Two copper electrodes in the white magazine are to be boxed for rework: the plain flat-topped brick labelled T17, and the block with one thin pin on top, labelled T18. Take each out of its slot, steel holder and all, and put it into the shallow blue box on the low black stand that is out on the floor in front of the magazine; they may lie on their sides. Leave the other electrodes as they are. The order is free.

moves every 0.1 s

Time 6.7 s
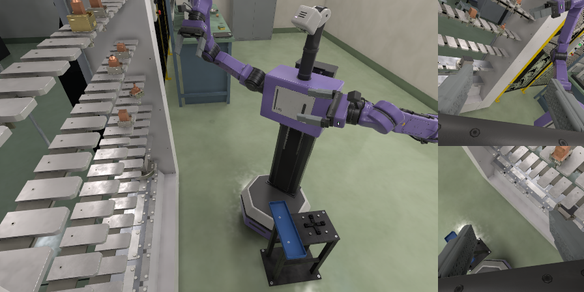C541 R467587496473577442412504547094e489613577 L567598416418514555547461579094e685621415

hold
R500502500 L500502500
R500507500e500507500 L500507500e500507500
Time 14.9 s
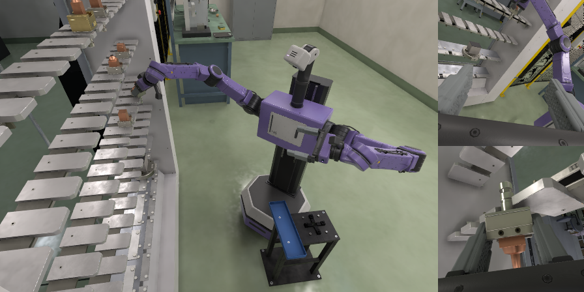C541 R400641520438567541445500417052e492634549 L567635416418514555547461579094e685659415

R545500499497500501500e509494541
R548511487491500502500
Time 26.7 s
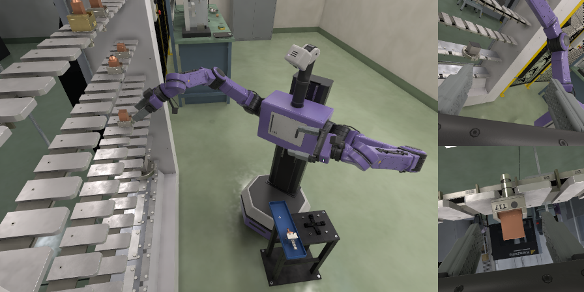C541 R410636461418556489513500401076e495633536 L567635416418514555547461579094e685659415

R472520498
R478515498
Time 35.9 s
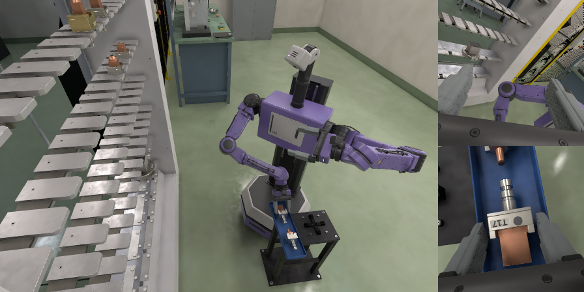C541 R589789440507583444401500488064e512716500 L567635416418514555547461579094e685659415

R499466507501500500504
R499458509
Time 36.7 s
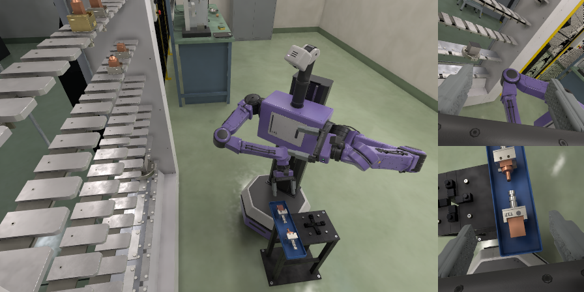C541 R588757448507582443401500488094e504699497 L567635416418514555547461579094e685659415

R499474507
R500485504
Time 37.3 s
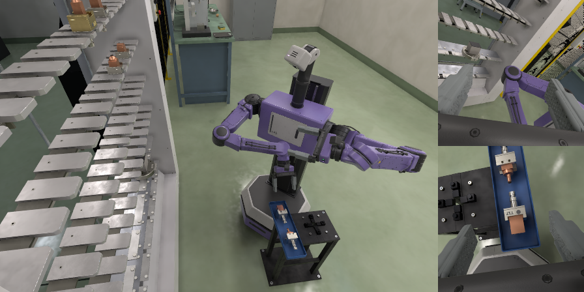C541 R588752449507582443401500488094e503695497 L567635416418514555547461579094e685659415

hold
hold
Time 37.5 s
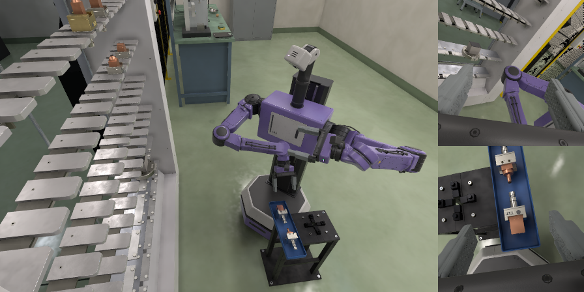C541 R588752449507582443401500488094e503695497 L567635416418514555547461579094e685659415

hold
hold
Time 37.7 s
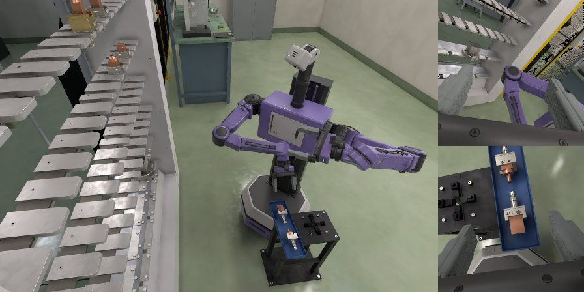C541 R588752449507582443401500488094e503695497 L567635416418514555547461579094e685659415

done
